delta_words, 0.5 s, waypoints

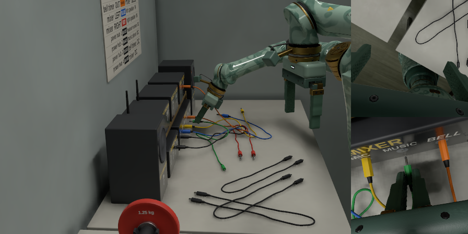R 66 573 1797, -51 85 7, 14 0 99, 10. L 261 320 1010, 0 100 0, -20 0 98, 110. Base. Camera 622, -1 30 95, 100 4 0

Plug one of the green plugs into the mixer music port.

R left 1 near 2 tipaway 0 close 9 L right 0 B500500500
